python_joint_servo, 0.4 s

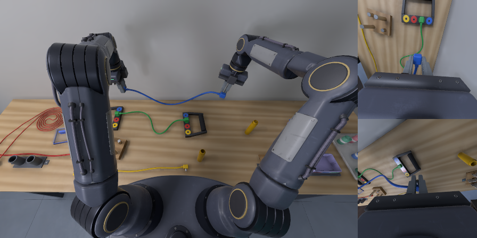R joints 9 40 17 72 -21 77 29, 547 -208 261, -9 19 -98, -31 -94 -15, 6. L joints -23 45 -47 71 12 70 73, 562 280 261, -1 0 -100, 100 0 -1, 21. Torso joints 584. Base. Camera 44 0 785, 55 1 -84, 1 -100 0
right.servo_j([0.165, 0.698, 0.304, 1.250, -0.358, 1.340, 0.506])
right.gripper.move(0.006)
left.servo_j([-0.403, 0.785, -0.823, 1.243, 0.215, 1.227, 1.280])
left.gripper.move(0.021)
torso.move(0.584)
base.move(0.000, 0.000, 0.000)

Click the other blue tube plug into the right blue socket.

right.servo_j([0.086, 0.936, 0.295, 1.051, -0.083, 1.381, 0.934])
right.gripper.move(0.000)
left.servo_j([-0.078, 0.966, -0.747, 0.964, 0.281, 1.234, 1.129])
left.gripper.move(0.000)
